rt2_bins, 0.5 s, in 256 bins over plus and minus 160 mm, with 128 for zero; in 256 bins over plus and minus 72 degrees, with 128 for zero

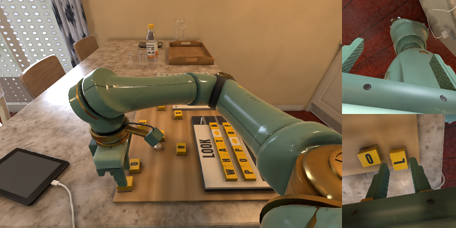R 400 -150 61, 0 0 -100, -75 66 0, 34. L 320 189 315, 0 0 -100, 0 -100 0, 110. Base. Head -45 36. Camera 154 -62 406, 57 -57 -59, -71 -71 0

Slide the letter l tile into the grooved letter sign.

0 128 129 124 128 128 127 176 128 128 128 128 128 128 0 128 128 128 128 128
